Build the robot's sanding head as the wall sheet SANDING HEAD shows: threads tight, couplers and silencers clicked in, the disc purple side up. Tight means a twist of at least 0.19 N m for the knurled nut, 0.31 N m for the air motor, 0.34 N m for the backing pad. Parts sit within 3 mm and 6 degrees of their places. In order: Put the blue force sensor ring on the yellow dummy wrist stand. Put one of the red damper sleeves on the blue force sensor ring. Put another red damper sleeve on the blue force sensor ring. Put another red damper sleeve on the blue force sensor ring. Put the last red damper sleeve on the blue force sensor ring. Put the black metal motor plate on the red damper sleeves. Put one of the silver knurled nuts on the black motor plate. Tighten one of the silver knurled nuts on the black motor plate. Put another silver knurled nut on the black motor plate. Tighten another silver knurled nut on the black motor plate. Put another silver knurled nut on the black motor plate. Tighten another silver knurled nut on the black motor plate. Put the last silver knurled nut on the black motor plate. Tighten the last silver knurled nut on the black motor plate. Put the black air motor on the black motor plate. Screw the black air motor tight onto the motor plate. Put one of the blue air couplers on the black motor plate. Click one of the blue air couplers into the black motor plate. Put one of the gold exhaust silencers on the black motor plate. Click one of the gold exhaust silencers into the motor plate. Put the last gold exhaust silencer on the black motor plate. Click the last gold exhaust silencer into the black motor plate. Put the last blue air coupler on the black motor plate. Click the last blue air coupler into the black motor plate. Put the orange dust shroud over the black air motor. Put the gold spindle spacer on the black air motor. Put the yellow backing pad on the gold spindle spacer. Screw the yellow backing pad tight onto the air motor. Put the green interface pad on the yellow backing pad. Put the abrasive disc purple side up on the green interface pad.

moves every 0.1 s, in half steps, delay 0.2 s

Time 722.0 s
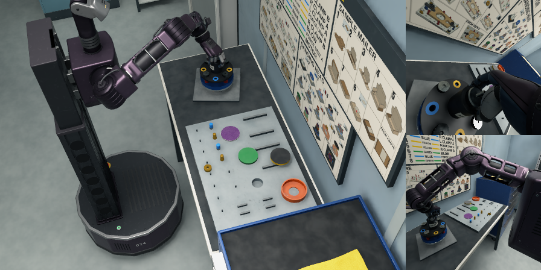C552 R492859629501600500574499433034t490519599i522566606m506565606r492536547l482535543e459783588

Rt520485503i499505500m500509500r500498505l501499504
Rt514497501i499498500m500499500r500499504l500500503
Rt505503501l500500503
Rr500500502
Rr500500502l501499502
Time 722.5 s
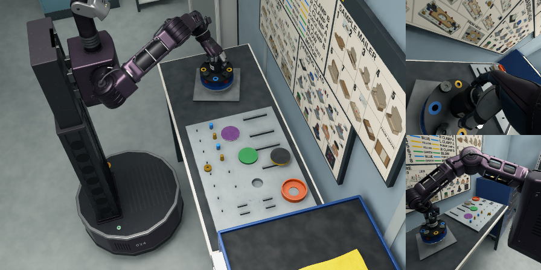C552 R492859629500600500574500433065t513499604i520577605m506577605r492534553l482534547e459783588

R498498500500494500500t500502500
R498498500500476500500t500501500r500500501e514498481
R498500500500454500500e530500458
R498500500500430500500e548506434
R498500500500412500500e557518414
